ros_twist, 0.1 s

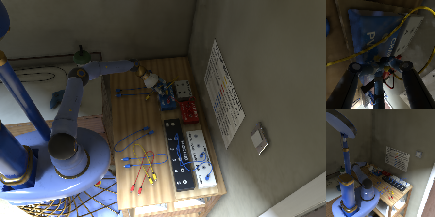R 557 415 844, 67 -28 -69, 61 -33 72, 0, tips 0 -1 140, 11 1 145, -11 0 145. Base. Camera 350 -536 2098, 12 55 -83, 99 -15 4

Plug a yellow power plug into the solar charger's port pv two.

twist: {linear: {x: 0.000, y: 0.000, z: 0.028}, angular: {x: 0.00, y: 0.00, z: 0.00}}
gripper: {position: 0.007}
thumb: {thumb_x: 0.000, thumb_y: 0.000, thumb_z: 0.000}
index: {index_x: 0.000, index_y: 0.000, index_z: 0.000}
middle: {middle_x: 0.000, middle_y: 0.000, middle_z: 0.000}
cmd_vel: {linear: {x: 0.000, y: 0.000}, angular: {z: 0.00}}
